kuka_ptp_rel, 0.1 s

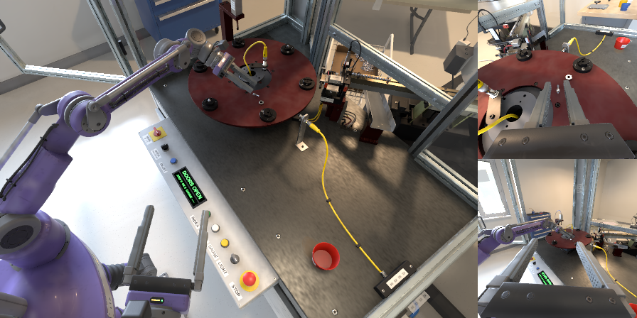R joints 39 -24 99 90 93 92, 337 -159 430, 59 80 -7, 79 -59 -14, 80. L joints 19 61 86 63 75 91, 762 239 191, 47 -73 -50, -84 -55 0, 25. Torso joints 297. Camera 353 -355 849, 26 47 -84, 83 -55 -4

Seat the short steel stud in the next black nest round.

L: PTP_REL {A1 -0.12, A2 0.35, A3 0.29, A4 -0.02, A5 -0.09, A6 0.05}
